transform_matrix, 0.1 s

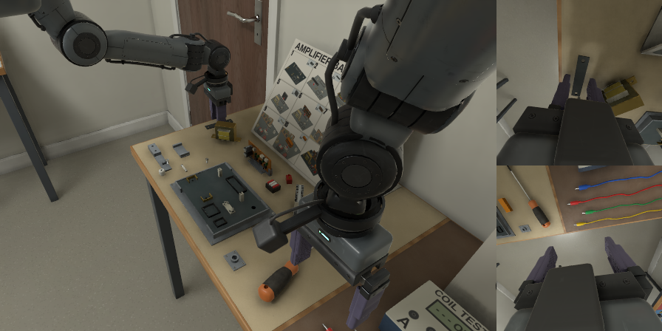R 273 -416 230, 0 0 -100, 0 -100 0, 94. L 508 296 24, 0 0 -100, -9 -100 0, 34. Base. Camera 47 -577 630, 43 65 -63, 84 -55 0
right matrix: 1.000 0.001 0.000 0.273 0.001 -1.000 0.001 -0.416 0.000 -0.001 -1.000 0.230; gripper: 0.094
left matrix: 0.996 -0.089 -0.002 0.508 -0.089 -0.996 0.005 0.296 -0.003 -0.004 -1.000 0.024; gripper: 0.034
base: 0.000 0.000 0.000

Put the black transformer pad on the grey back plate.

left matrix: 0.996 -0.089 0.000 0.508 -0.089 -0.996 -0.003 0.296 0.001 0.003 -1.000 0.021
